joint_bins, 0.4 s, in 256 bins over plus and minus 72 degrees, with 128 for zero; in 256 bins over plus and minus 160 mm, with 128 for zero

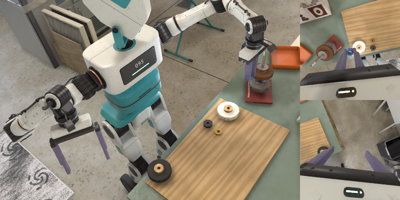R joints 144 81 -100 112 98 -115 54, 367 -443 340, 31 -14 -94, -42 -91 0, 128. L joints 124 46 -111 81 111 -98 32, 504 313 256, 0 1 -100, 0 -100 -1, 25. Torso joints 383. Camera 982 -548 1166, -57 39 -72, 68 72 -15

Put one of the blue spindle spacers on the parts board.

128 128 128 128 128 128 128 255 118 117 127 132 127 142 141 38 127
